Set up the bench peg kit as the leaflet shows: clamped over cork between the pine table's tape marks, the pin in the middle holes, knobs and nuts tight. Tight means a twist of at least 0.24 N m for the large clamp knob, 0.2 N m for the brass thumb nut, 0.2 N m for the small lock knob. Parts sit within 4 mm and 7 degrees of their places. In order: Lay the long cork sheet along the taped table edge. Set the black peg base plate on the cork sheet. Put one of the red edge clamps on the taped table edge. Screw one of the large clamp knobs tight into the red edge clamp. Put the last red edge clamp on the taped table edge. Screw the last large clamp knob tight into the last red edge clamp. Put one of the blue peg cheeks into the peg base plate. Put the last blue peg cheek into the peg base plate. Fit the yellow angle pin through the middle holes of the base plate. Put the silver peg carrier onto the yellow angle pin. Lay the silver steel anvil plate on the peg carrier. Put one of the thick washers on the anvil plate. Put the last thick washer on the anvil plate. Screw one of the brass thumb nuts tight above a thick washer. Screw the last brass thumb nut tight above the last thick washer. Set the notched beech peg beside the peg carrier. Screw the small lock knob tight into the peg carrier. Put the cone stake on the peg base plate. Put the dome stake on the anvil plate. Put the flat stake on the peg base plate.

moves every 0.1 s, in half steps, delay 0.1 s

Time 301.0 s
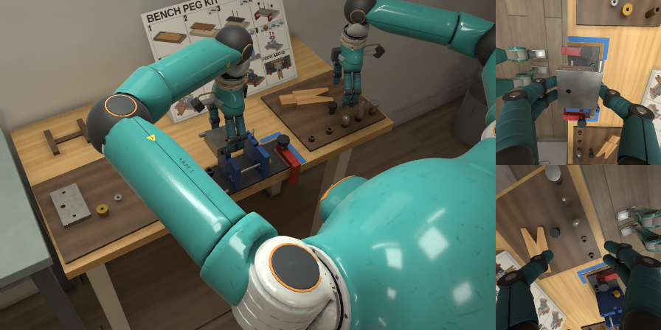C549 R565697486500600500518500402076t500453646i512546647m488546647e633641456 L495690433493600495449501586055t500536645i512465646m488465647e456622372

L568540526
L542548517
L517552507500500500500
L503534502
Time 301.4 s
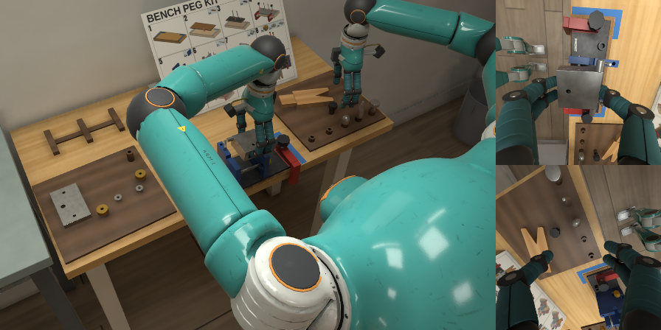C549 R565697486500600500518500402076t500453646i512546647m488546647e633641456 L507699438491599494448500585055t500536645i512465646m488465647e467627382

L500510500
hold
hold
hold
L498504499498500499500
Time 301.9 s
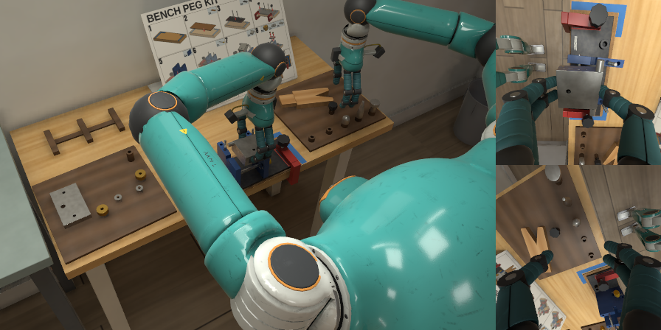C549 R565697486500600500518500402076t500453646i512546647m488546647e633641456 L507702438491599494448500585055t500536645i512465646m488465647e468629383

L498508499497500498500
L498510499
L500508500
L500508500502500497500
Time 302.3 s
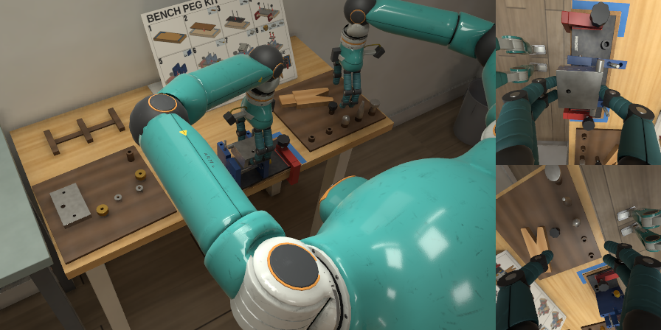C549 R565697486500600500518500402076t500453646i512546647m488546647e633641456 L507704438492599493448502585055t500536645i512465646m488465647e468631383

L500506500505500493500
L498506499507500490500
L497508498508500489500
L497510498506500492500
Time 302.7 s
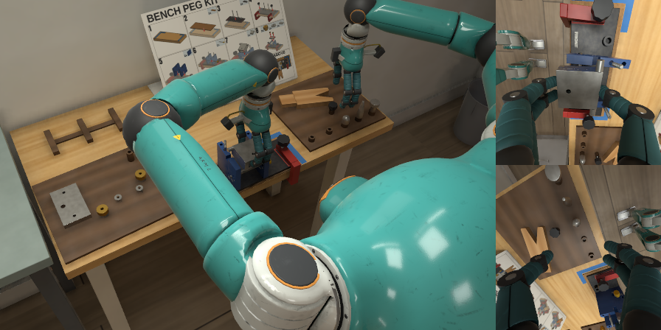C549 R565697486500600500518500402076t500453646i512546647m488546647e633641456 L507706438498600497448502585055t500536645i512465646m488465647e465632381

L498510499
L500510500506500502500
L501510498511500505500
L500510497514500508500
